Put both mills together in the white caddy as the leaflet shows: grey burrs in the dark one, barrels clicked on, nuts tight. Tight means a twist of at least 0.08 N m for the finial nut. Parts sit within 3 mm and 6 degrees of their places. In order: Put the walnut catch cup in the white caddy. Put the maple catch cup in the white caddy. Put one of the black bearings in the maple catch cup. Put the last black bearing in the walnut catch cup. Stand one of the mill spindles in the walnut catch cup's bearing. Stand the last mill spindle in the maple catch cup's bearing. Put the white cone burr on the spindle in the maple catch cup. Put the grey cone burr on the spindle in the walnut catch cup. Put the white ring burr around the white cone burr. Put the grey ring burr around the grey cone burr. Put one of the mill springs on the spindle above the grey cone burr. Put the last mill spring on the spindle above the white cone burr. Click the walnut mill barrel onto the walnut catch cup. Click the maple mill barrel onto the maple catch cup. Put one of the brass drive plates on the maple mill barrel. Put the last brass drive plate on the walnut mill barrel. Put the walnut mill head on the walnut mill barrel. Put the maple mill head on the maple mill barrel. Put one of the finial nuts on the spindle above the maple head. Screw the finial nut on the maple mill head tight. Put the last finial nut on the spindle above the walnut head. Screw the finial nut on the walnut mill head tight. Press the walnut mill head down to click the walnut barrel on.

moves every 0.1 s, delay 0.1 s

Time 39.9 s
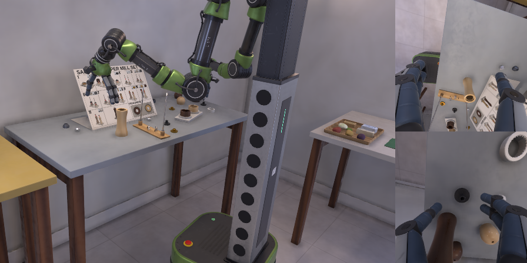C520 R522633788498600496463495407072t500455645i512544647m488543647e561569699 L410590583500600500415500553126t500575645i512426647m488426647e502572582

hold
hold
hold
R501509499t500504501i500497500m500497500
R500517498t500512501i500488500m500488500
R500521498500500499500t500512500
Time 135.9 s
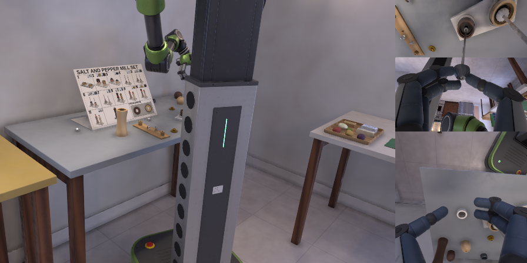C520 R558610736500600500448500415042t500470629i512529630m488529630e550573636 L497593703522590463578507562011t500516630i512482632m488494627e460557629

L499538499
L498542499
L497545499
L497546499
L497547499
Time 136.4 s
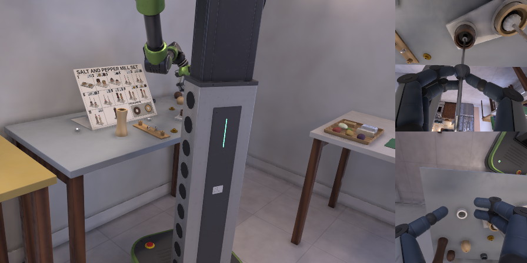C520 R558610736500600500448500415042t500470629i512529630m488529630e550573636 L496610703522590462578507562011t500516630i512482632m488494627e460558627

L497545499
L497539499
L498532499
L499525499
L499519499
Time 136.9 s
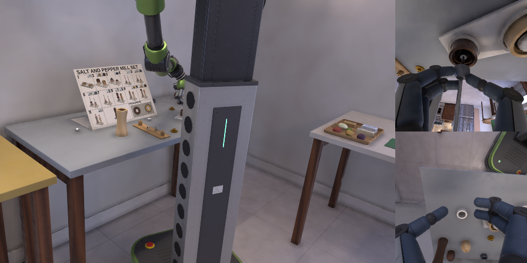C520 R558610736500600500448500415042t500470629i512529630m488529630e550573636 L495627703522590462578507562011t500516630i512482632m488494627e459557629

L499512498
hold
hold
hold
hold
Lt500495498i500509496
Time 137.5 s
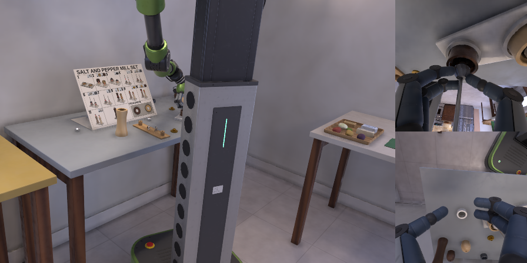C520 R558610736500600500448500415042t500470629i512529630m488529630e550573636 L495631703522590463578507562011t500516630i512482632m488494627e459556630

Lt500499500i500501500
Lt500502500i500498500m500498500
Lt500503500i500497500m500497500
Lt500507500i500493500m500489501
Lt500513499i500487499m500484502
Li500491499m500483503
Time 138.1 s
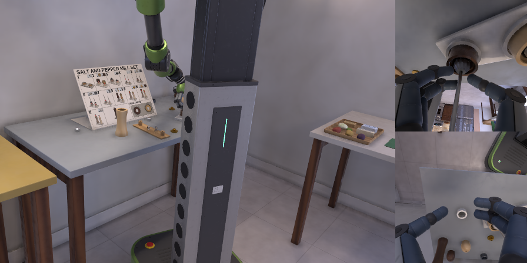C520 R558610736500600500448500415042t500470629i512529630m488529630e550573636 L495631703522590463578507562020t500520630i512478632m488488627e459556630

Lm500486502
Lm500492502
hold
R496501501501501502500 L498495501m500498501
R490506505502502505500 L496487503
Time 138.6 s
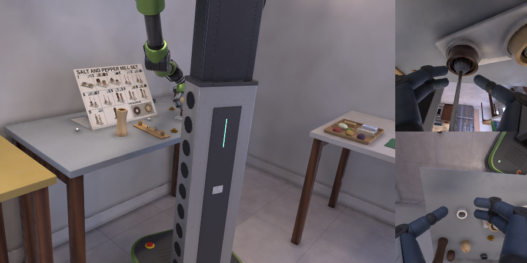C520 R558610736500600500448500415042t500470629i512529630m488529630e550573636 L495631703522590463578507562041t500530629i512471631m488472630e459556630

R480514512505505511500 L491479509
R470522520507507517500 L485475516
R462528526510509522500 L474474513500499500500
R456532531511510525500 L462475501500496501500
R456535531511511525500 L451477483501493502500
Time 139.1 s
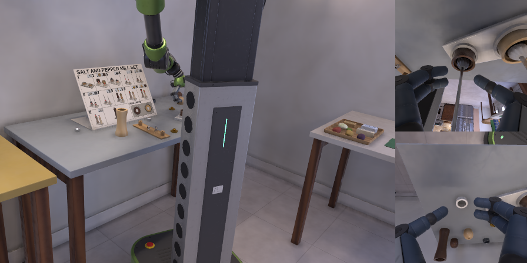C520 R547618743481598509441496419042t500470629i512529630m488529630e550572638 L489623708522590463578507563042t500530629i512470631m488471631e458554633

R459537528511510523500 L443478468501491503500
R468535520509508518500 L438479459502490503500i500501500
R480530512506505512500 L437480454501490503500
R490522505 L437481453501490503500
L438480453501489504500
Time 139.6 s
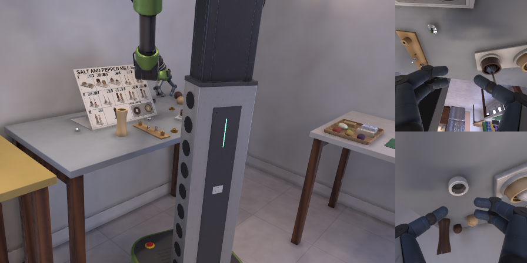C520 R533632754458587524434489426042t500470629i512529630m488529630e549572641 L465614695523592469568508573042t500530629i512471631m488471631e450564616

R499505500 L438480454501488504500
L437480454501487504500
L437480454501486505500
L436480454502484506500
L437480454502481506500
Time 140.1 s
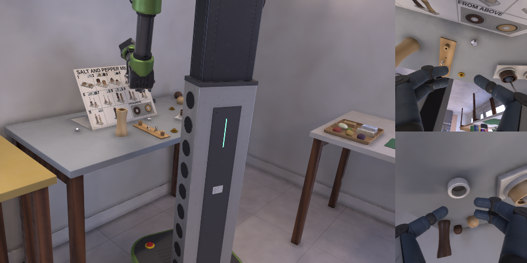C520 R532634754457587525434488426042t500470629i512529630m488529630e549572642 L439606678523594476553509584041t500530629i512471631m488471631e446570598

L436480454502479507500
L436481454502477507500
L436481453503475508500
L437482453503473509500
L437483453503472509500
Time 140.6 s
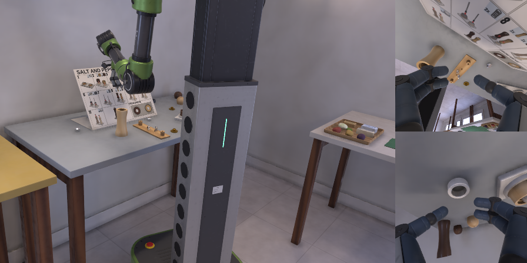C520 R532634754457587525434488426042t500470629i512529630m488529630e549572642 L412598660521597487523508597041t500530629i512471631m488471631e446572587

L437485454503472509500
L436487455502472509500
L435489456501473510500
L434490457501474510500
L435491459500476509500
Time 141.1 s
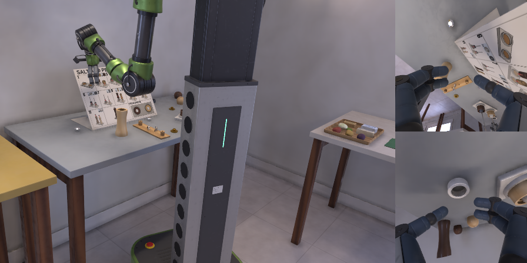C520 R532634754457587525434488426042t500470629i512529630m488529630e549572642 L386592642512599498483504598041t500530629i512471631m488471631e447572582

L436491462500477509500
L443493467500480508500
L454494474500484507500
L469496483499490505500
L484498491
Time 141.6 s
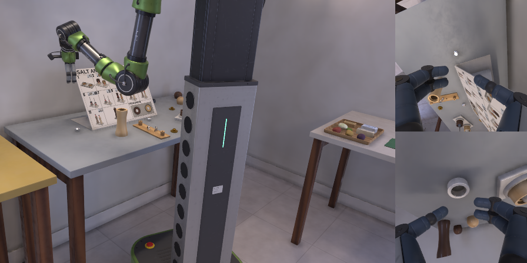C520 R532634754457587525434488426042t500470629i512529630m488529630e549572642 L362589629502600501455500589041t500530629i512471631m488471631e441572582

L494499496
L499499498500499501500
hold
hold
hold
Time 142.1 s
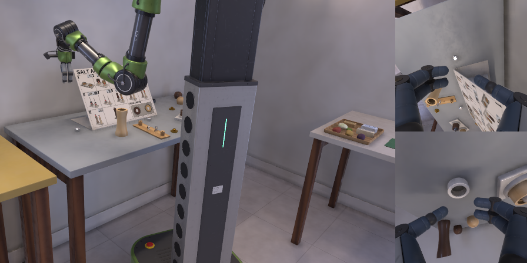C520 R532634754457587525434488426042t500470629i512529630m488529630e549572642 L359589628500600500452500588041t500530629i512471631m488471631e439572583

hold
L501500500
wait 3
Rt500500501m500501501
Rt500494506i500505506m500506506
Rt500480514i500519514m500519514
Rt500465516i500535516m500534516
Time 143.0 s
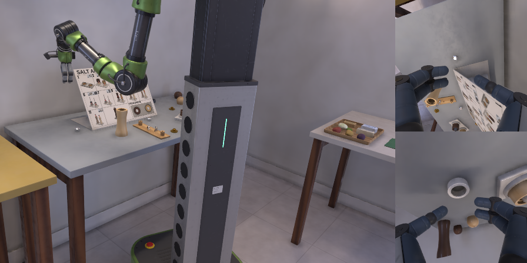C520 R532634754457587525434488426048t500467633i512532634m488532634e549572642 L359589628500600500452500588041t500530629i512471631m488471631e439572583

Rt500465511i500538510m500538510
Rt500477504
hold
Rt500494499i500504500
Rm500501500
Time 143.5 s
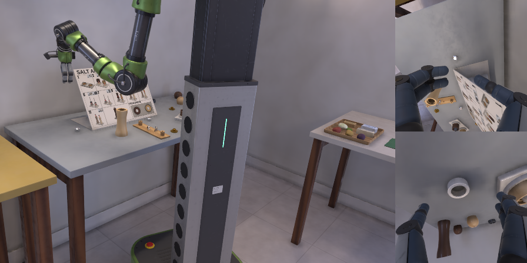C520 R532634754457587525434488426126t500429646i512573647m488573647e549572642 L359589628500600500452500588041t500530629i512471631m488471631e439572583

Rt500502499i500495500m500496500
Rt500511500i500488500m500488500
Rt500512500
Rt500511500i500490500m500489500
Rt500511500i500489500m500489500
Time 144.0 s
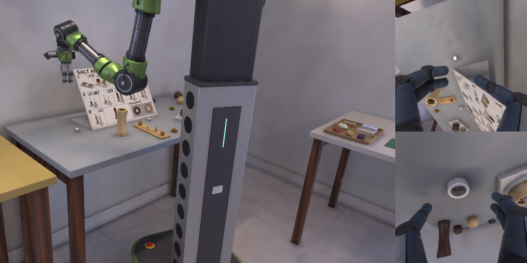C520 R532634754457587525434488426109t500436646i512563647m488562647e549572642 L359589628500600500452500588041t500530629i512471631m488471631e439572583

Rt500511500i500489500m500489500
Rt500511500i500489500m500489500
Rt500510500i500489500m500489500
Rt500511500i500489500m500489500
Rt500511500i500489500m500489500
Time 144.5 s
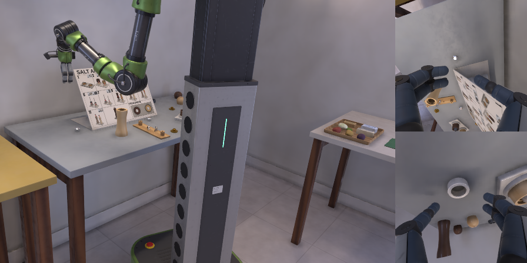C520 R532634754457587525434488426078t500452646i512547647m488547647e549572642 L359589628500600500452500588041t500530629i512471631m488471631e439572583

Rt500500499i500500499m500500499
Rt500505499i500496499m500496499
Rt500503500i500497500m500497500
Rt500505500i500496500m500496500
Rt500511499i500491500m500491500
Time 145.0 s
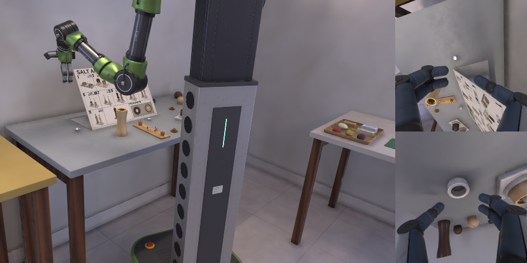C520 R532634754457587525434488426062t500460645i512539646m488539646e549572642 L359589628500600500452500588041t500530629i512471631m488471631e439572583

Rt500502500i500498500m500498500
R501501499t500509498i500493499m500493499
R501508499t500497500i500501500m500501500
R500516500
R500519500t500495501
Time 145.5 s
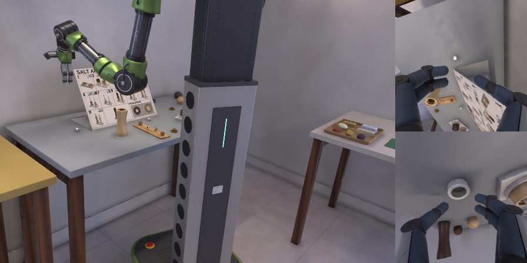C520 R532636754457587525434488426050t500467644i512534646m488533646e549572642 L359589628500600500452500588041t500530629i512471631m488471631e439572583

R500519500
R501513499
hold
hold
hold
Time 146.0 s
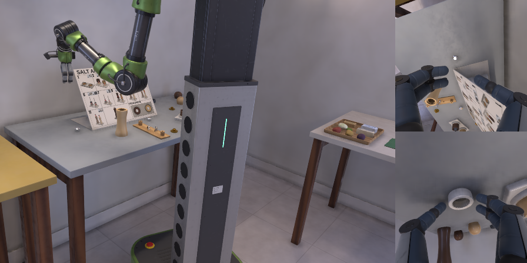C520 R532642754457587525434488426055t500463645i512536646m488535646e549572643 L359589628500600500452500588041t500530629i512471631m488471631e439572583

hold
R500499500
hold
R499498500
hold
R500498500
hold
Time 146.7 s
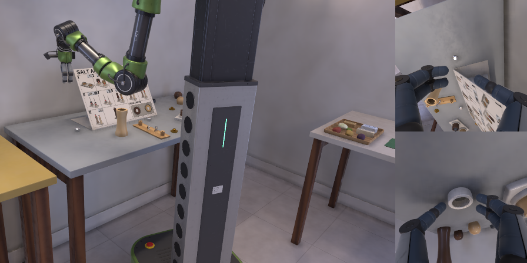C520 R532641754457587525434488426055t500463645i512536646m488535646e549572643 L359589628500600500452500588041t500530629i512471631m488471631e439572583

hold
Rt500505500i500495500m500495500
hold
Rt500505500
Rt500505500i500495500m500495500
Rt500505500i500495500m500495500
Rt500505500i500495500
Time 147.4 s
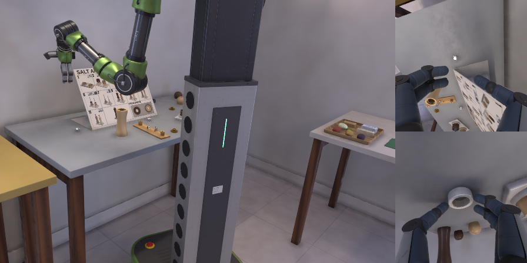C520 R532641754457587525434488426045t500468645i512531646m488530646e549572643 L359589628500600500452500588041t500530629i512471631m488471631e439572583

Rt500499500i500501500m500495500
Rt500499500i500501500m500496500
Rm500496500
Rm500496500
Rm500496500
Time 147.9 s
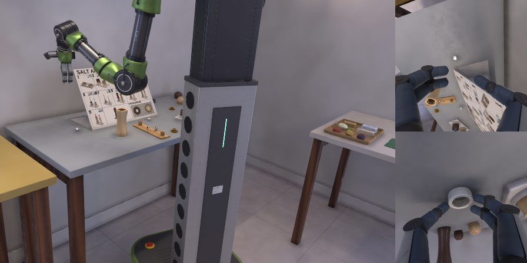C520 R532641754457587525434488426041t500470646i512530647m488524646e549572643 L359589628500600500452500588041t500530629i512471631m488471631e439572583

Rm500496500
Rm500496500
Rm500496500
Rm500496500
Rm500496500
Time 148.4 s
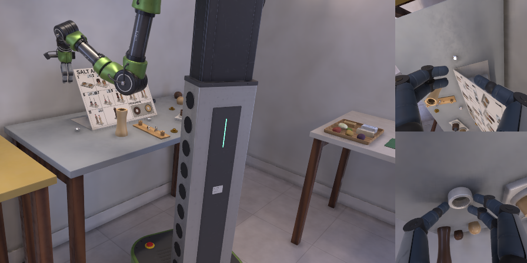C520 R532641754457587525434488426038t500470646i512530647m488518646e549572643 L359589628500600500452500588041t500530629i512471631m488471631e439572583

R501500499m500496500
R501500498m500495500
Rm500495500
Rm500494500
Rm500494500
Rm500493499
Rm500492499
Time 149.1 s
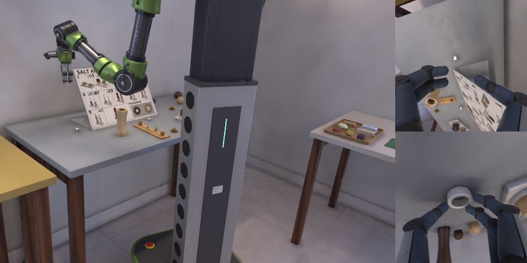C520 R532641754457587525434488426037t500469646i512530647m488514648e549572643 L359589628500600500452500588041t500530629i512471631m488471631e439572583

Ri500499500m500509499
R501500500t500494500i500506500m500527497 L501499500
R501499500t500493500m500530496
Rm500523498
R500497499501500501500t500498500m500506500
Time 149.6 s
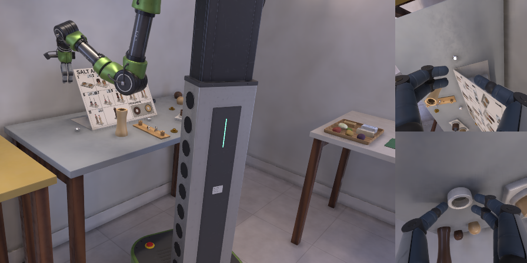C520 R532641754457587525434488426051t500465646i512533647m488532646e549572643 L359589628500600500452500588041t500530629i512471631m488471631e439572583

R501499498502500502500m500498502
R501500498503501503500m500495501
R502502498503501503500
R501503499503500503500m500498500
hold
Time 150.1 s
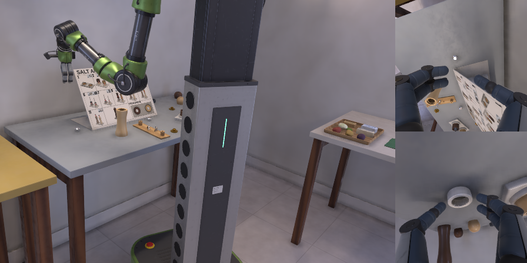C520 R532641754455585527434489426057t500463646i512536647m488537646e550572642 L359589628500600500452500588041t500530629i512471631m488471631e439572583

R501501499501500501500
hold
R501499499
hold
hold
Rt500505500i500495500m500495500
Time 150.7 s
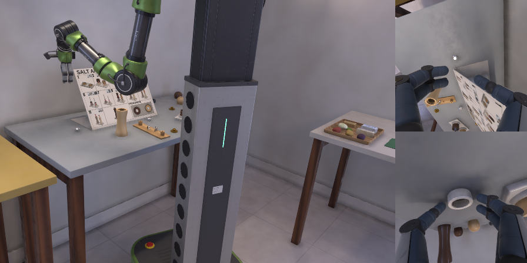C520 R532642754454584529434489426056t500463646i512536647m488536646e550572641 L359589628500600500452500588041t500530629i512471631m488471631e439572583

hold
Rt500505500i500495500m500495500
Rt500505500i500495500m500495500
Rt500502500i500498500m500499500
Rt500507498i500495499m500495499
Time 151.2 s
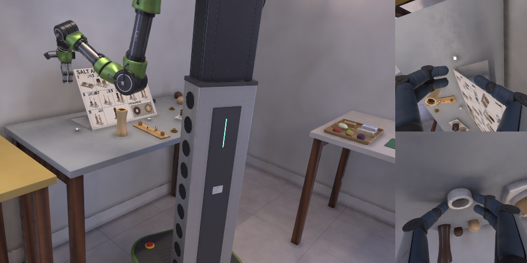C520 R532642754454584529434489426045t500469646i512530647m488530647e550572641 L359589628500600500452500588041t500530629i512471631m488471631e439572583

Rt500503500i500498500m500498500
Rt500508498i500494499m500495499
Rt500511498i500490498m500492499
Rt500511497
Rt500508498m500495499
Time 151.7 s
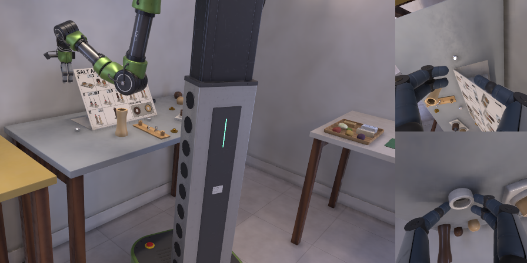C520 R532642754454584529434489426037t500473645i512530647m488524646e550572641 L359589628500600500452500588041t500530629i512471631m488471631e439572583

Rt500505499i500492499m500499500
Rt500502500i500493499m500503501
Rt500501500i500494499m500504501
Rt500501500i500495499m500504501
Rt500501500m500503500
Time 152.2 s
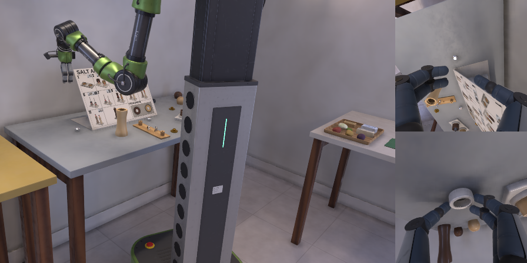C520 R532642754454584529434489426037t500472645i512530647m488523646e550572641 L359589628500600500452500588041t500530629i512471631m488471631e439572583

Rt500501500i500496499m500503500
Rt500501500
R501497500t500501500
R501495500
R501492499
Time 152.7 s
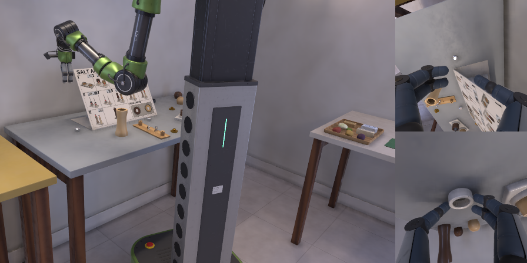C520 R532641754454584529434489426040t500471646i512529647m488527646e550572641 L359589628500600500452500588041t500530629i512471631m488471631e439572583

R500491499
R500490499t500502499
R500489499
R501490499i500496499
Rt500504499i500495499m500498500
